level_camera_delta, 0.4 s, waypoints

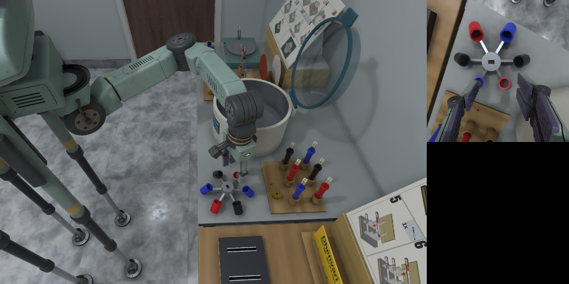R 73 624 416, 0 100 0, -47 0 88, 60. Base. Camera 732, 1 77 64, 100 -1 0

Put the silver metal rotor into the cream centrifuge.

R480537474500500500492 B500500500
